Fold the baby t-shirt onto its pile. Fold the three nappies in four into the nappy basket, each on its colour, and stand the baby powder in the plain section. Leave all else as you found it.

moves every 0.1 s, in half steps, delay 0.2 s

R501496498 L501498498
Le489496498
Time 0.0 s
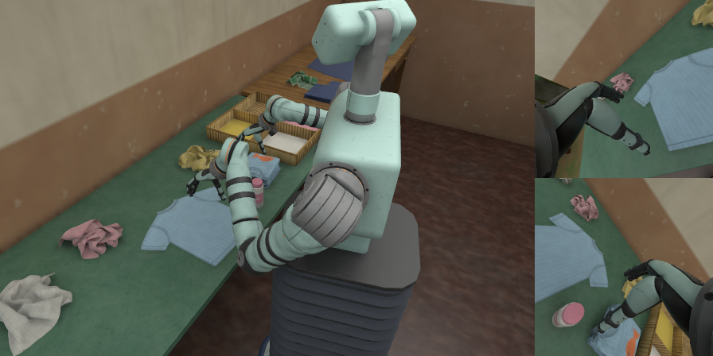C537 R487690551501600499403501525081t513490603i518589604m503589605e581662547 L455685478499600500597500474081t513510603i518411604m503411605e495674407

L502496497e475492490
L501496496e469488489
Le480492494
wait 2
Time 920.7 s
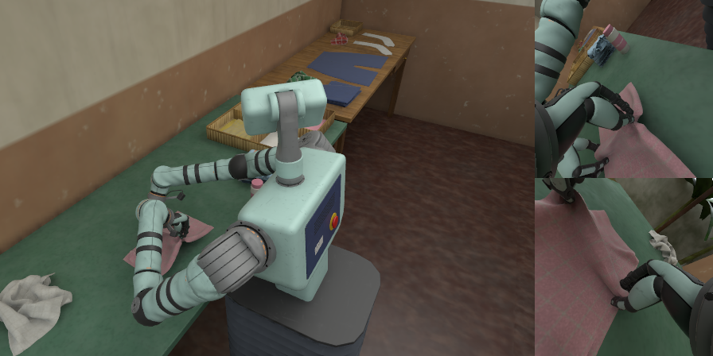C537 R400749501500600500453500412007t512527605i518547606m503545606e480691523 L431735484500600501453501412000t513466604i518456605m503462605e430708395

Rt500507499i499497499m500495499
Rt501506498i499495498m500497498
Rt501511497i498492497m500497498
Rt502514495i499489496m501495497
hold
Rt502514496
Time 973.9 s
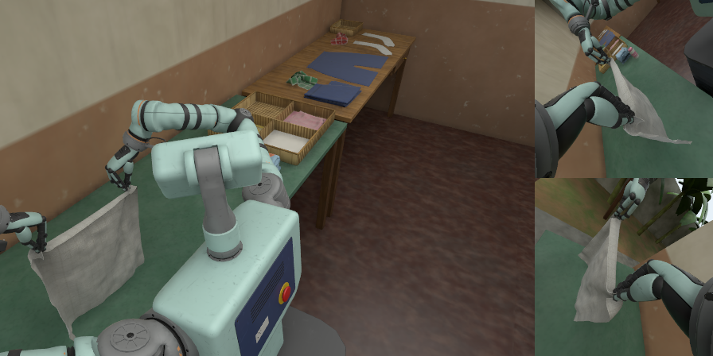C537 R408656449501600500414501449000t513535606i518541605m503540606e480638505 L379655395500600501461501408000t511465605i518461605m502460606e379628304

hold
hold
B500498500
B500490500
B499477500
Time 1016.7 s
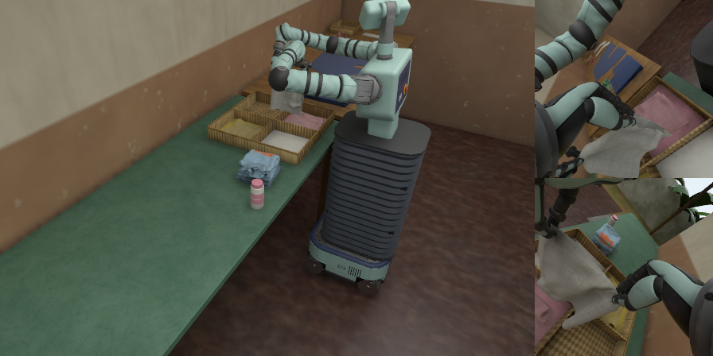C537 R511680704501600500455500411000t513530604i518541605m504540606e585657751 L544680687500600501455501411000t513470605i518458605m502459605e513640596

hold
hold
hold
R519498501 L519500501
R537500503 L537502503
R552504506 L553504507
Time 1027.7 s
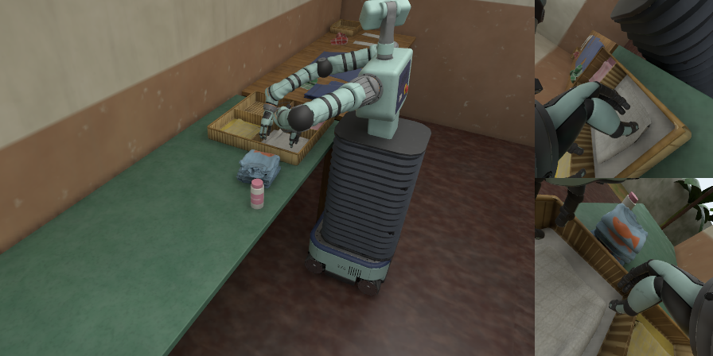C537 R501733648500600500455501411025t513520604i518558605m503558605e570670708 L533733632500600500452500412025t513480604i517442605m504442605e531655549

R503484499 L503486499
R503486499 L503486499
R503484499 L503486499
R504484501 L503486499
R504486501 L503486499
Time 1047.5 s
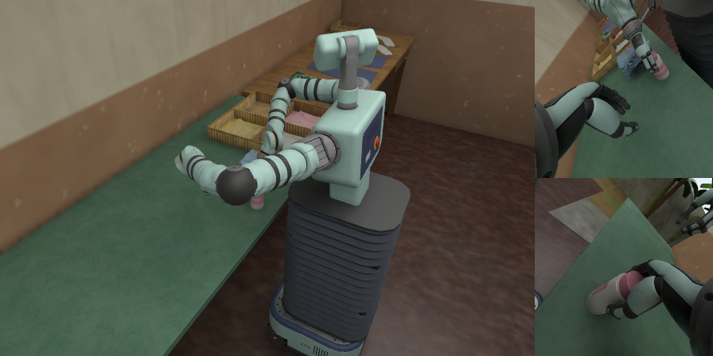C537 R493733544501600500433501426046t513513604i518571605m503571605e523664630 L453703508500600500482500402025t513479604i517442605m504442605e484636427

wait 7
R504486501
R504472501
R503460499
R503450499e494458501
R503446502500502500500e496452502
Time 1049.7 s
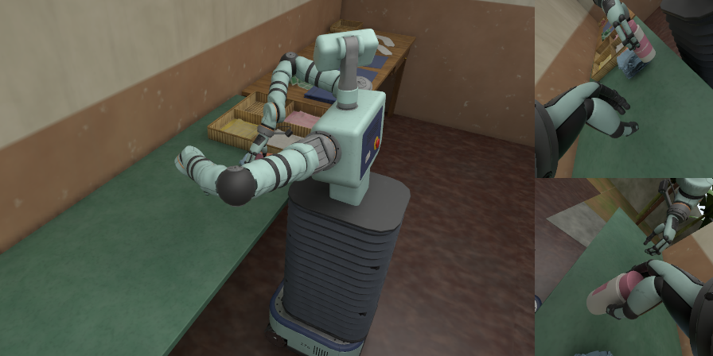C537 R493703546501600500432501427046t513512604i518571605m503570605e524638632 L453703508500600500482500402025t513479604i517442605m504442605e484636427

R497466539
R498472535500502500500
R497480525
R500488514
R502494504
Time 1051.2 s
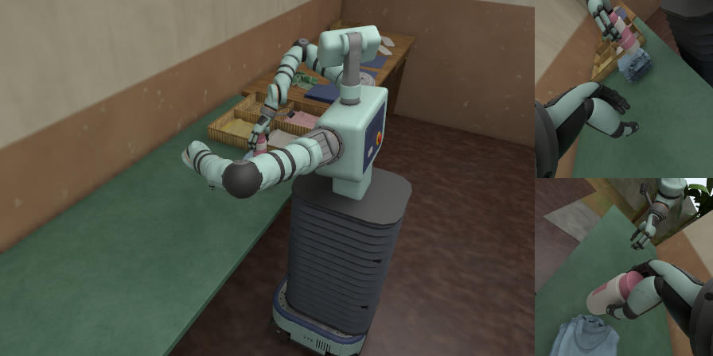C537 R496694566501600500430500429046t513512604i518571605m503570605e537630648 L457703518500600500482500402025t513479604i517442605m504442605e488636436

B502440500
B503436500
B503434500
B503433500
B502432500
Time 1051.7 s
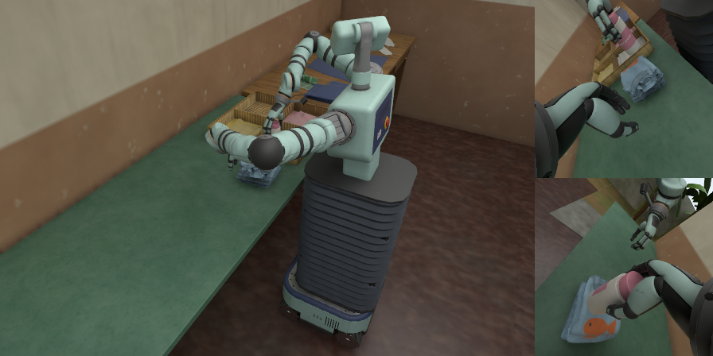C537 R510694595500600500430500429046t512512605i518570605m504570605e550630676 L472703547500600500482500402025t513479604i517442605m504442605e501636463

B502433500
B503437499
B503442499
B502447500
B502454500
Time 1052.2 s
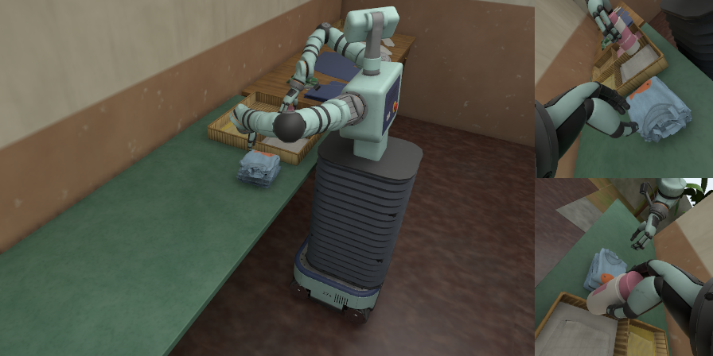C537 R526694629500600500430500429046t512512605i518570605m504570605e566630708 L488702580500600500482500402025t513479604i517442605m504442605e517636496

B501462500
B501470500
B501479500
B501489500
Rt502517497i499489499
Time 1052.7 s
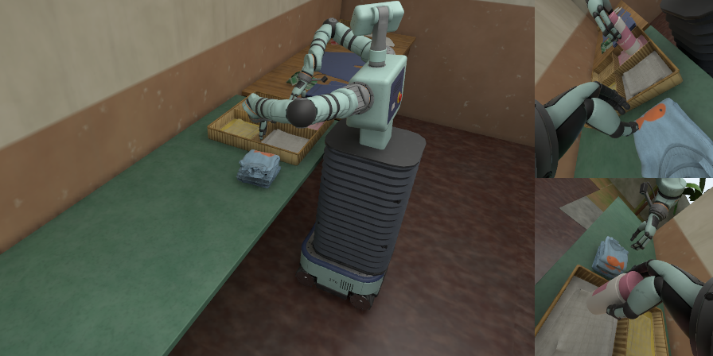C537 R535694648500600499430500429046t512512605i518570605m504570605e576630730 L497702600500600500482500402025t513479604i517442605m504442605e527636518

hold
hold
hold
hold
hold
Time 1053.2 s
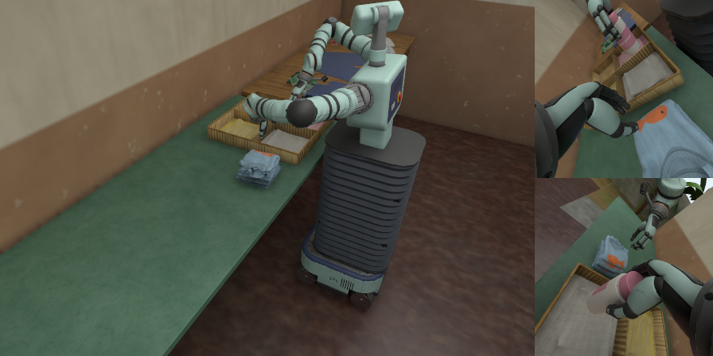C537 R535694649501600500430500429046t513512604i517571605m504570605e577630732 L497703600500600500482500402025t513479604i517442605m504442605e528636520

hold
hold
hold
hold
R500496517
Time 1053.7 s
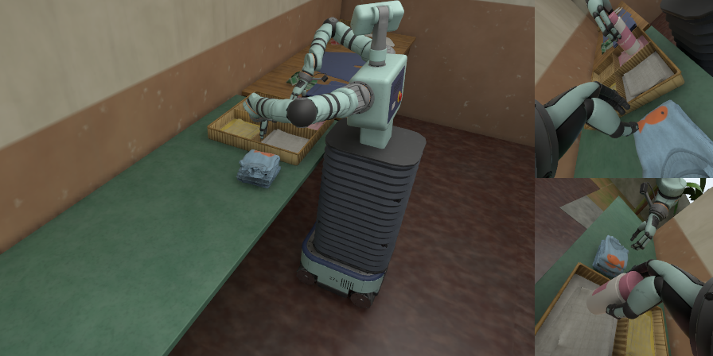C537 R535694649501600500430500429046t513512604i517571605m504570605e577630732 L497703601500600500482500402025t513479604i517442605m504442605e528636520

R496496534500502500500
R493496549500504500500
R490496561500504500500
R489498565500504500500
R488496564
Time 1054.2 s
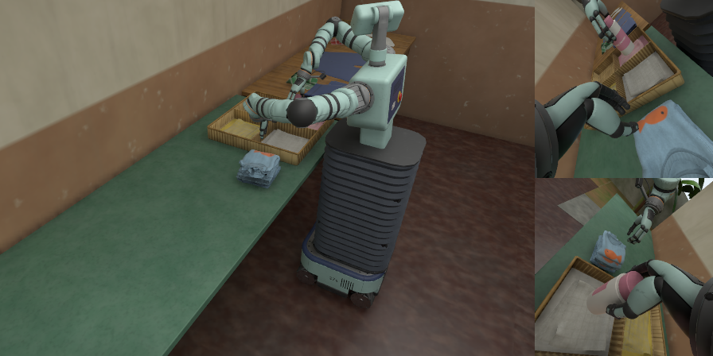C537 R534694657501600500429500430046t513512604i517571605m504570605e581630736 L497703601500600500482500402025t513479604i517442605m504442605e528636520

R487496561500504500500
R485496560
R483498561502504501500
R482498562502504501500
R483498561500504500500
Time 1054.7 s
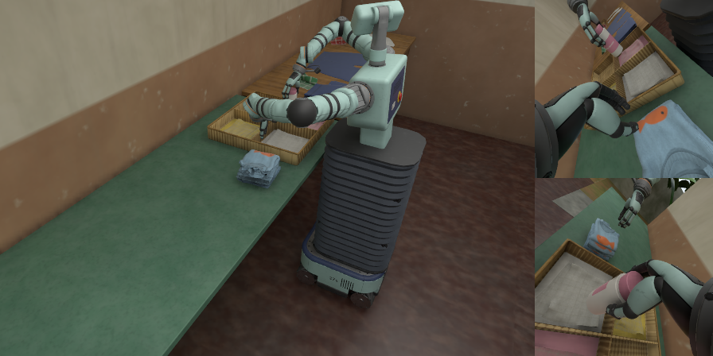C537 R529694674501600499426500432046t513512604i517571605m504570605e592631744 L497703601500600500482500402025t513479604i517442605m504442605e528636520

R484498559500504500500
R483498561500504500500
R481498560500504500500
R478498560502504501500
R478500557502504501500
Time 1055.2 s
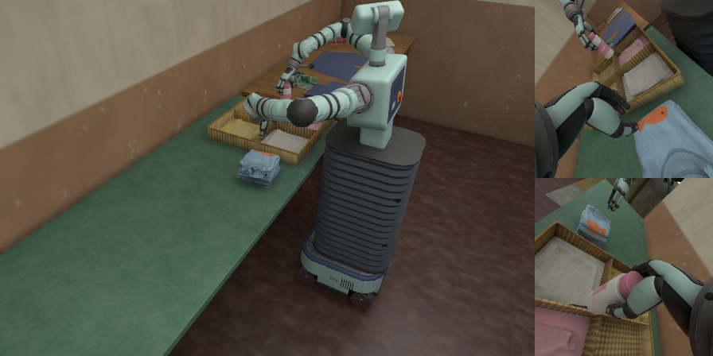C537 R523694691501600499424500435046t513512604i517571605m504570605e598634748 L497703601500600500482500402025t513479604i517442605m504442605e528636520

R479500556500504500500
R479500556500504500500
R478500557502506501500
R474502562502506501500
R469502566502506501500
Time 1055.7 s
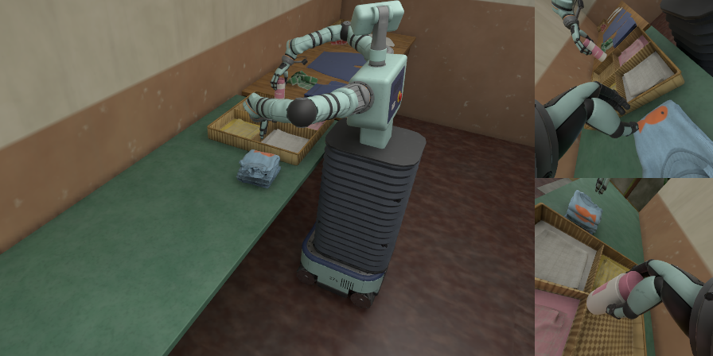C537 R516695707501600499422500438046t513512604i517571605m504570605e600639750 L497703601500600500482500402025t513479604i517442605m504442605e528636520

R468504568500506500500
R467504570500506500500e478516493
R466504567502506501500e473514489
R469504559502506501500
R476506549502506501500
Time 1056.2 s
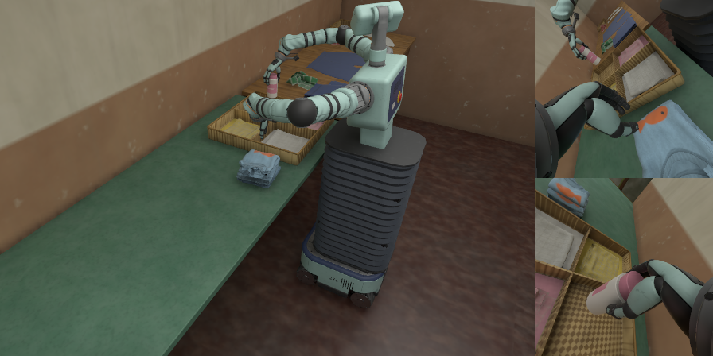C537 R507697726501600499418500442046t513512604i517571605m504570605e597643749 L497703601500600500482500402025t513479604i517442605m504442605e528636520

R481512538502506501500
R486516527502506501500
R490532518
R493548510
R497546505
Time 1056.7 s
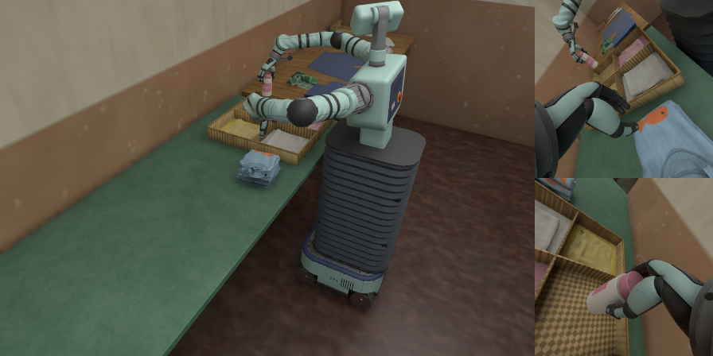C537 R501702737501600499416501446046t513512604i517571605m504570605e592648746 L497703601500600500482500402025t513479604i517442605m504442605e528636520

R501534503
R504516501
hold
hold
hold
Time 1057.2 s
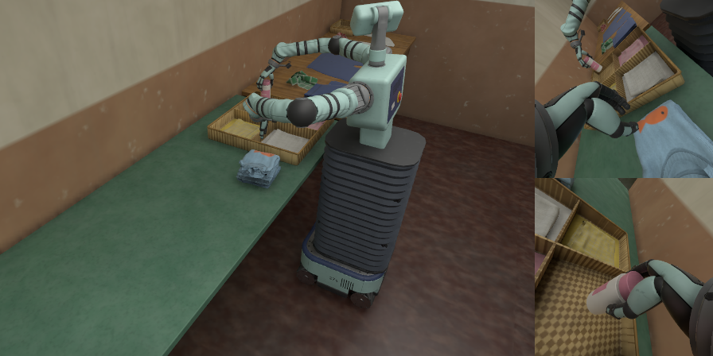C537 R500712738501600500416501446046t513512604i517571605m504570605e590655745 L497703601500600500482500402025t513479604i517442605m504442605e528636520

hold
hold
R501506498
R501514498
R503524499
R503532499
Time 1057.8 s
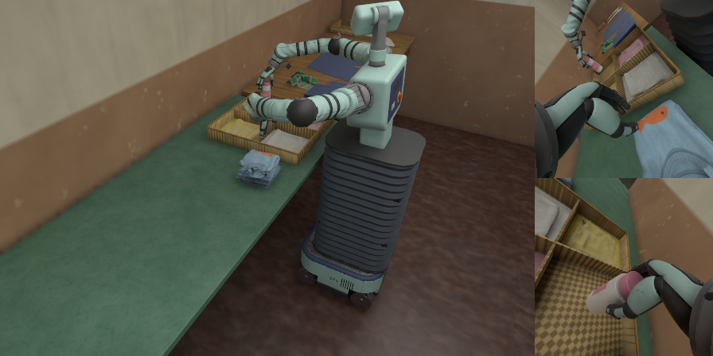C537 R499713738501600500416501446046t513512604i517571605m504570605e589655745 L497703601500600500482500402025t513479604i517442605m504442605e528636520

R501532498e490518490
R502532501e490518490
R503534499e491522489
R503534499
R503524499
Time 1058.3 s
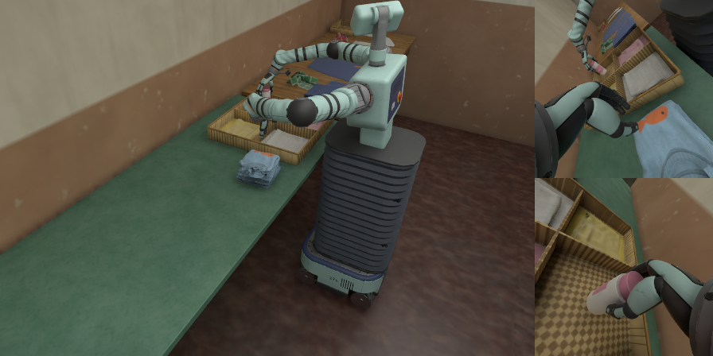C537 R499723738501600500416501446046t513512604i517571605m504570605e588660744 L497703601500600500482500402025t513479604i517442605m504442605e528636520

R501514498
R503504499
hold
hold
R503496499
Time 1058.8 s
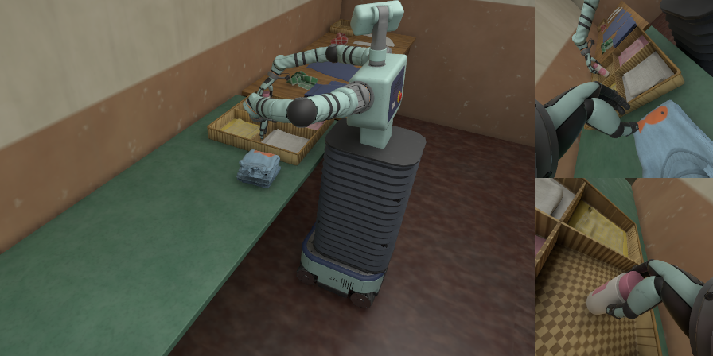C537 R499728738501600500416501446046t513512604i517571605m504570605e587664742 L497703601500600500482500402025t513479604i517442605m504442605e528635520

hold
R503498499
R503500499t500517497
R501500498
R501500498
R503502499
R503502499
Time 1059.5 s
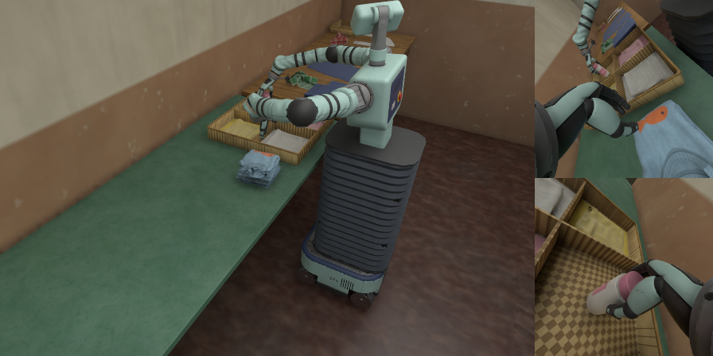C537 R499729738501600500416501446046t513512604i517571605m504570605e587665742 L497703601500600500482500402025t513479604i517442605m504442605e528635520

R501500498
R501500498
R503502499
R504502501
R503502499
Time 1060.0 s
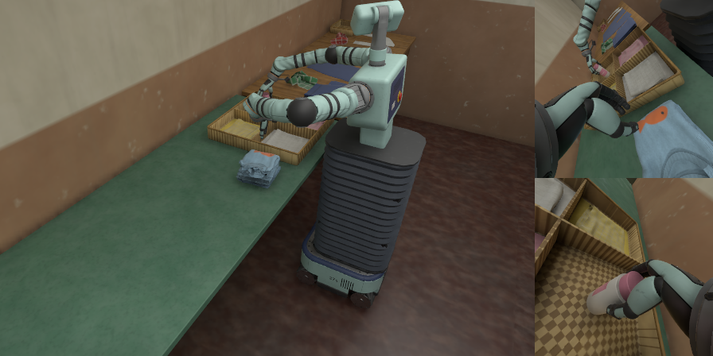C537 R499730738501600500416501446046t512512604i517571605m504570605e586666741 L497703601500600500482500402025t513479604i517442605m504442605e528635520

R503502499
R503502499
R503496499
hold
hold
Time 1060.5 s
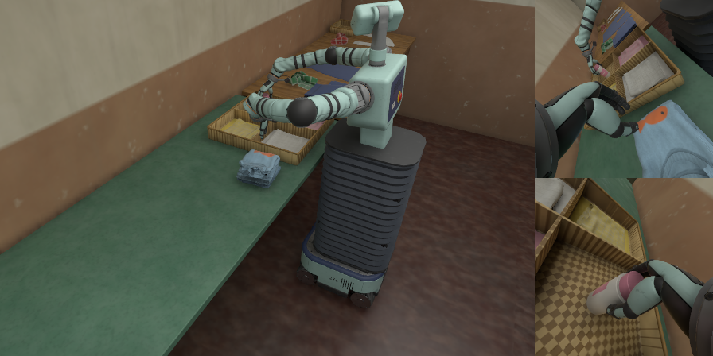C537 R499732738501600500416501446046t512512604i517571605m504570605e586667741 L497703601500600500482500402025t513479604i517442605m504442605e528635520

hold
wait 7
Rt502517497m500494499
Rt501508499i500494500m500497499
Rt499500500i500499500m500499500
Rt500499500i500501500m500501500
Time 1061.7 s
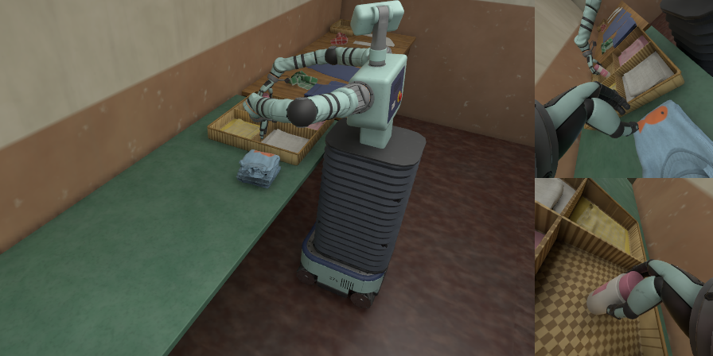C537 R499731738501600500416501446046t512512604i517571605m504570605e586667741 L497703601500600500482500402025t513479604i517442605m504442605e528635520

Rt500499500i500502500m500502500
Rt500499500i500503500m500503500
Rt500498500i500503500m500503500
Rt500489500i500508500m500508500
Rt500485500i500513500m500513500
Rt500484499i500513499m500514500
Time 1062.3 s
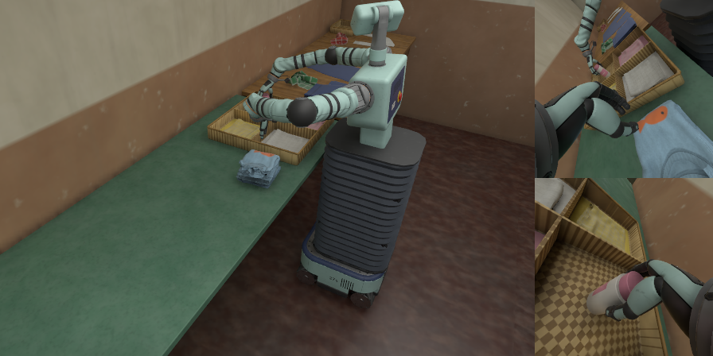C537 R499731738501600500416501446052t512509605i518574605m504574605e586667741 L497703601500600500482500402025t513479604i517442605m504442605e528635520

Ri500507499m500508500
hold
hold
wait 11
R504496498
hold
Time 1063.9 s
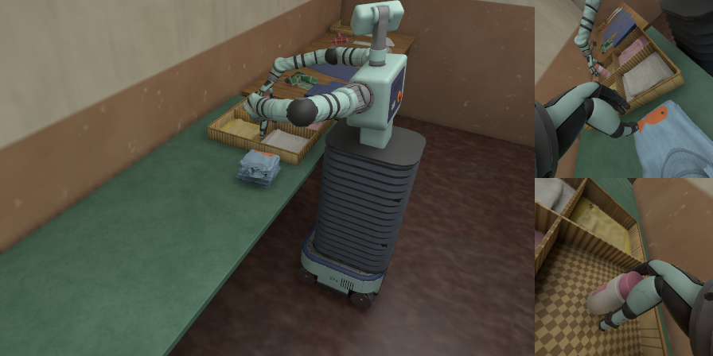C537 R499731738501600500416501446081t512492604i518588605m504587605e586667741 L497703601500600500482500402025t513479604i517442605m504442605e528635520

hold
hold
R503484499
R503470499
R504458501
R504448501
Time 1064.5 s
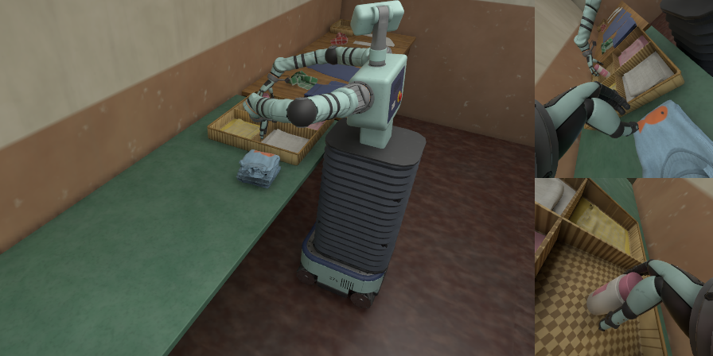C537 R499730738501600500416501446081t512492604i518588605m504587605e587666741 L497703601500600500482500402025t513479604i517442605m504442605e528635520

R504442501
R503440499499500502500
R504442498
R505444496
R512452496500498500500
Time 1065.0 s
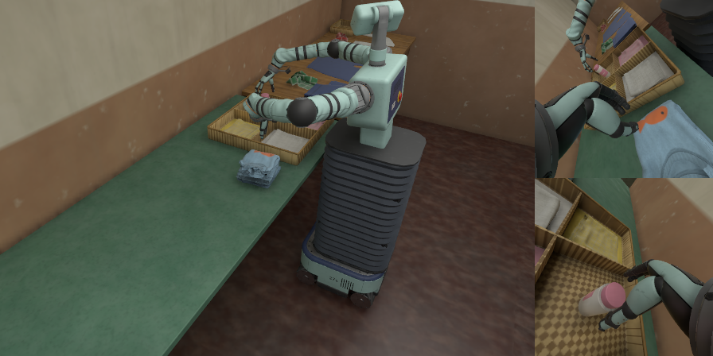C537 R499717738500600500415500447081t512492604i518588605m504587605e589658744 L497703601500600500482500402025t513479604i517442605m504442605e528635520

R521456495e515470510
R534460492498498499500e528468516
R546460490
R553466486500496500500
R557468483
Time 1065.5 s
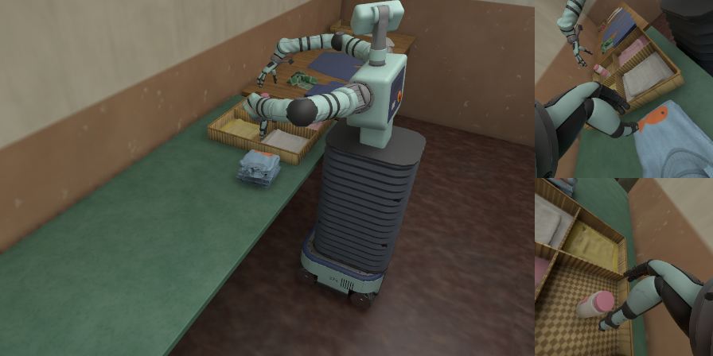C537 R503704737500600500416500446081t512492604i518588605m504587605e594650748 L497703601500600500482500402025t513479604i517442605m504442605e528635520

R560474483498498499500
R558480482498498499500
R553484483498496499500
R549486485
R551488486498496499500
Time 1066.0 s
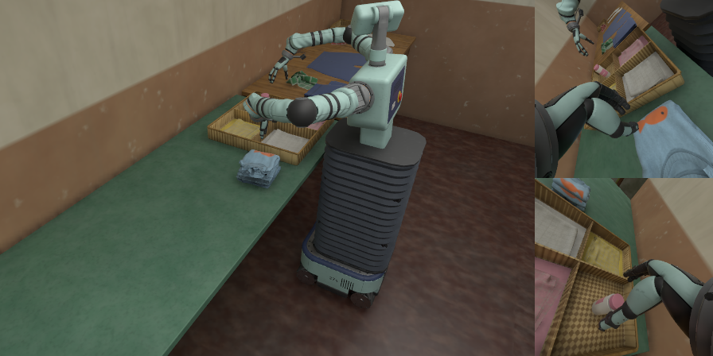C537 R518697732500600500417500444081t512492604i518588605m504587605e609643754 L497703601500600500482500402025t513479604i517442605m504442605e528636520

R552488485
R551488482499496497500e537482503
R552488480e535480502
R554490478500496500500
R551492479
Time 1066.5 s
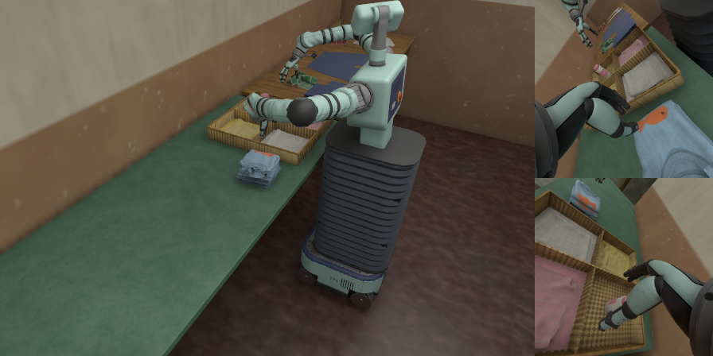C537 R531694728500600500419500441081t512492604i518588605m504587605e621639756 L497703601500600500482500402025t513479604i517442605m504442605e528635520

R540492484498496499500
R530498489
R516500494
R506498499
hold
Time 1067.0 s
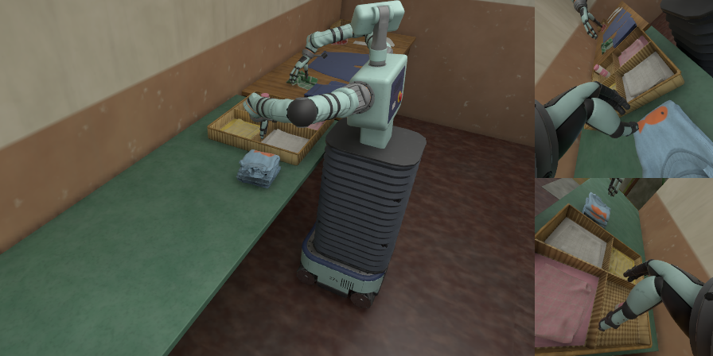C537 R543693724500600500421500439081t512492604i518588605m504587605e630636756 L497703601500600500482500402025t513479604i517442605m504442605e528636520

hold
R515490493500502500500t500499500i500501500m500502500 L510486500500496500500t500503500i500497500m500497500
R529482486500504500500t500498500i500502500m500503500 L517472500500490500500t500509500i500491500m500491500
R544472482500504500500 L527460499500486500500t500514500i500486500m500486500
R554466478500506500500 L532454500500484500500t500518500i500483500m500484500
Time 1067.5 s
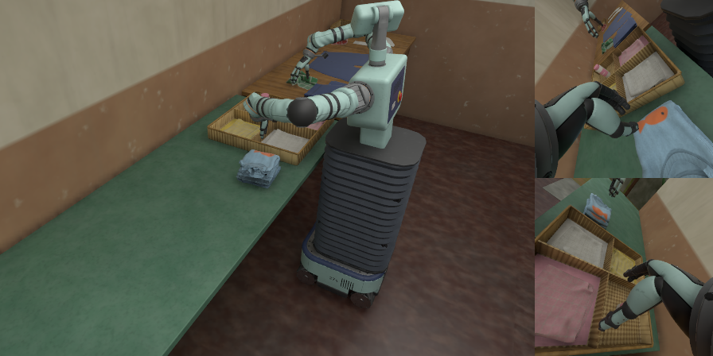C537 R544693723501600499420500439081t512491604i518588605m504587605e632636756 L498702601500600500483500401025t513480604i517442605m504442605e529635520

R556466478500506500500 L532452500500482500500t500519500i500484500m500482500
R555468477500506500500 L533450498500482500500t501516500i500485500m500481500
R555470477500506500500 L533450498500482500500t500513499i500489500
R553468476498506499500 L532452500501482498500i500493499
R552468473499506497500 L532450500501482498500t500504499i500496499
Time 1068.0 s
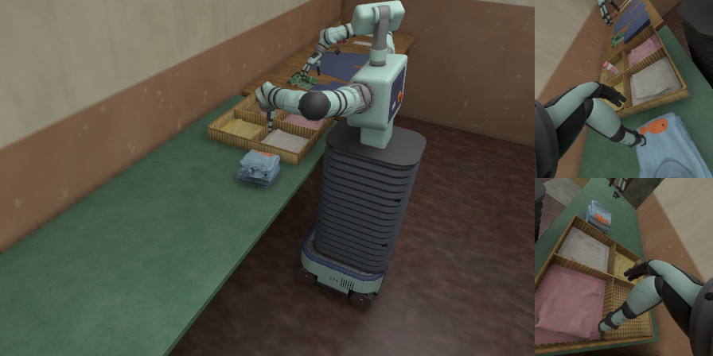C537 R558685717500600500417500444081t512490603i518589604m503590605e645630753 L505690601499600500499500400072t513503605i518419606m503418606e538627516

R550470473499506497500 L533452498500482500500
R541474479 L526462498500486500500
R529480486500502500500 L518474498501490498500
R513490495500502500500 L508486498
R504496498
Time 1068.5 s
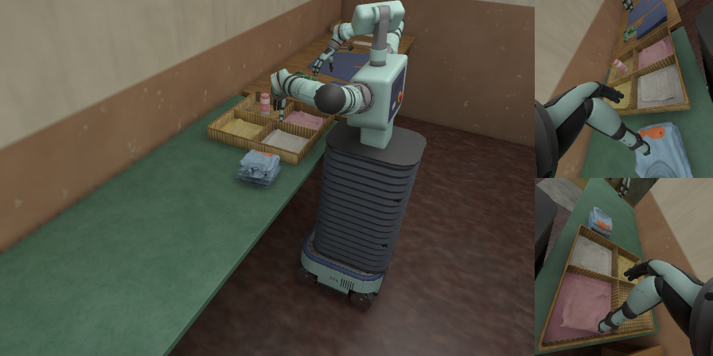C537 R571677711501600500414500449081t512490603i518589604m503590605e659626747 L513678601499600500515500401081t513511603i518411604m503411605e548621514

hold
hold
hold
hold
hold
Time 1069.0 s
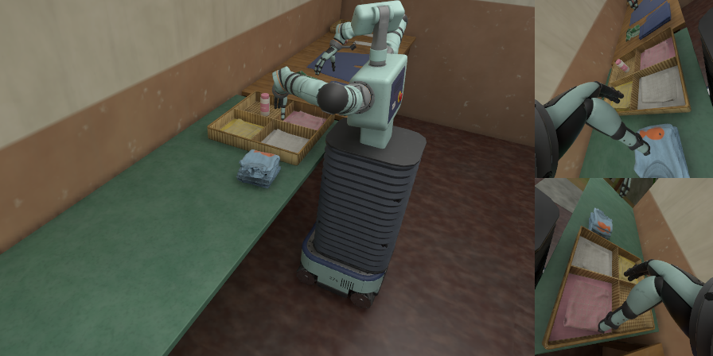C537 R573676710501600500414501449081t512490603i518589604m503590605e661625746 L514677601500600500517500402081t513511603i518411604m503411605e549620513

L502496497
hold
L501498498
R503498499
hold
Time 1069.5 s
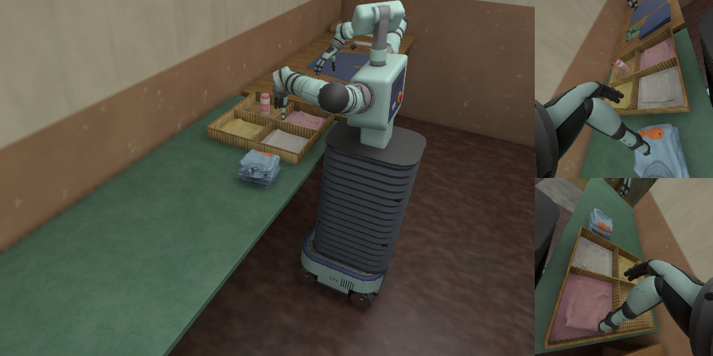C537 R573676710501600500414501449081t512490603i518589604m503590605e661625746 L514676601500600500517500402081t513511603i518411604m503411605e550620513

hold
hold
hold
hold
hold
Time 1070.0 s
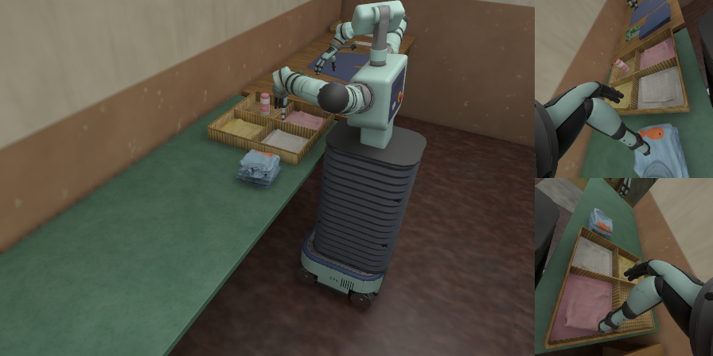C537 R573676710501600500414501449081t512490603i518589604m503590605e661625746 L514676601500600500517500402081t513511603i518411604m503411605e550620513

hold
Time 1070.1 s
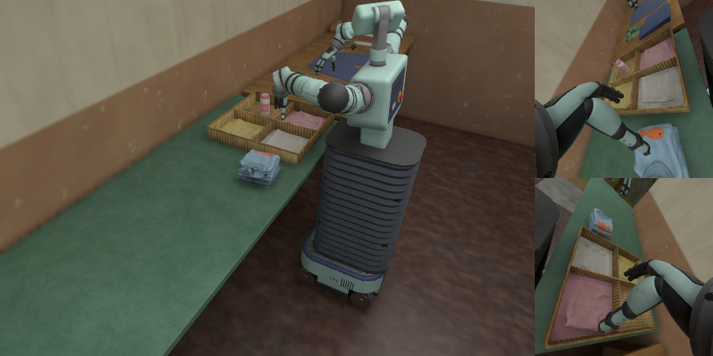C537 R573676710501600500414501449081t512490603i518589604m503590605e661625746 L514676601500600500517500402081t513511603i518411604m503411605e550620513

hold
hold
hold
hold
hold
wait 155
done
